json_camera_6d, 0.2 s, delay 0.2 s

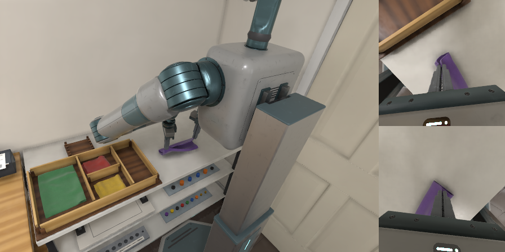R 37 67 1334, -22 79 58, 83 46 -31, 3. L -135 121 1216, -14 76 64, -24 -65 72, 4. Base. Camera 855, 12 -82 -56
{"right": {"position": [0.037, 0.067, 1.334], "rotation": [0.507, -0.414, 0.756, 0.833, 0.460, -0.307], "gripper": 0.003}, "left": {"position": [-0.135, 0.121, 1.216], "rotation": [-0.962, 0.054, -0.269, -0.238, -0.651, 0.721], "gripper": 0.004}, "base": [0.000, 0.000, 0.000]}

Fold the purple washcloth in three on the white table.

{"right": {"position": [0.039, 0.078, 1.334], "rotation": [0.489, -0.431, 0.758, 0.845, 0.451, -0.288], "gripper": 0.000}, "left": {"position": [-0.131, 0.140, 1.219], "rotation": [-0.970, 0.031, -0.240, -0.205, -0.637, 0.744], "gripper": 0.003}, "base": [0.000, 0.000, 0.000]}
